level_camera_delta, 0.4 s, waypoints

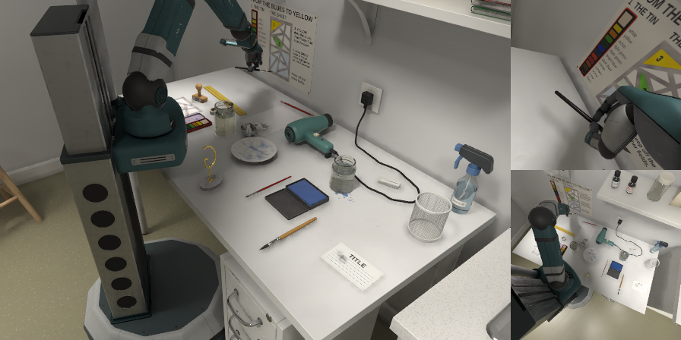R 0 612 1548, 3 100 6, 47 -6 88, 0, tips 18 36 106, 19 54 108, 7 45 65. Base. Camera 717, 0 58 81, 100 -1 0

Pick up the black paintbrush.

R500499500500500500501t500503499i501497499m500500500 B499500501
